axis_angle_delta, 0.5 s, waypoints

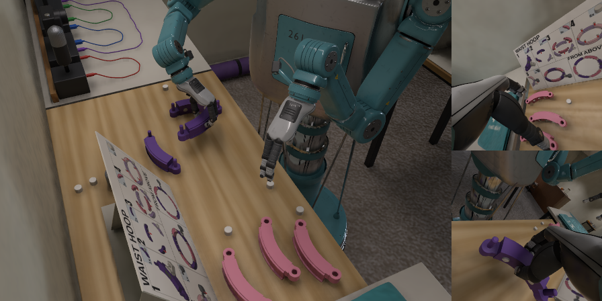R 257 -252 98, 0 -1 -100, 10 99 -1, 27, tips 15 25 124, 21 66 125, 4 67 125. L 440 64 262, 0 0 -100, -100 0 0, 96, tips 15 12 123, 21 -106 124, 4 -106 125. Base. Camera 1038 282 897, -61 -36 -70, -51 86 0

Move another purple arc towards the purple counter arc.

right position: -2.0 10.4 -1.0; rotation: 0.02 -0.01 1.00 11.1; gripper: 1.2; thumb: 0.3 2.8 -0.9; index: -0.1 -1.5 -0.6; middle: 0.1 -1.0 -0.3
left position: 0.0 0.0 0.0; rotation: -0.98 0.11 -0.18 0.1
base: 0.0 0.0 0.0
